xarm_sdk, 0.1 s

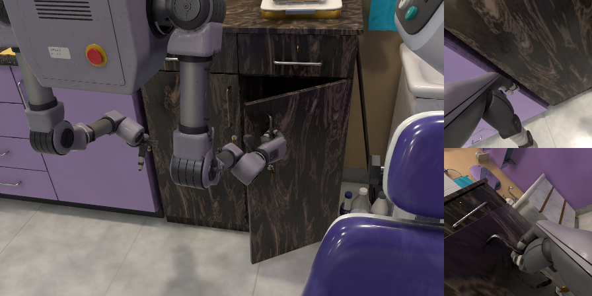R 423 -282 695, 91 41 -9, 41 -91 0, 0, tips 14 46 122, 21 51 124, 5 48 122, -12 43 56, -28 40 51. L 383 199 543, 2 16 -99, -96 -26 -7, 96, tips 15 12 123, 26 -105 124, 5 -106 125, -16 -106 122, -40 -102 103. Base. Camera -777 -563 1468, 78 29 -56, 31 -95 -6
right.set_servo_cartesian([423.2, -282.0, 695.1, 179.3, -84.6, 24.7])
right.set_gripper_position(0)
right.move_thumb(13.9, 45.6, 122.0)
right.move_index(20.8, 50.9, 124.3)
right.move_middle(5.0, 47.9, 122.4)
right.move_ring(-11.8, 43.2, 55.7)
right.move_little(-27.7, 39.9, 50.9)
left.set_servo_cartesian([382.9, 198.6, 542.6, -176.2, 8.4, -74.1])
left.set_gripper_position(850)
left.move_thumb(15.0, 12.0, 123.1)
left.move_index(25.9, -105.4, 124.4)
left.move_middle(5.0, -106.2, 125.3)
left.move_ring(-16.1, -106.3, 121.7)
left.move_little(-39.7, -102.0, 103.2)
base.move(0.0, 0.0, 0.0)

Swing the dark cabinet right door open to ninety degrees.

right.set_servo_cartesian([411.4, -300.4, 696.2, 174.7, -84.8, 30.4])
right.move_thumb(20.7, 78.2, 101.4)
right.move_index(19.1, 32.5, 114.8)
right.move_middle(5.0, 35.5, 113.7)
right.move_ring(-11.6, 43.3, 55.7)
right.move_little(-27.5, 39.9, 50.9)
left.set_servo_cartesian([384.3, 197.0, 542.8, -176.1, 8.3, -74.1])
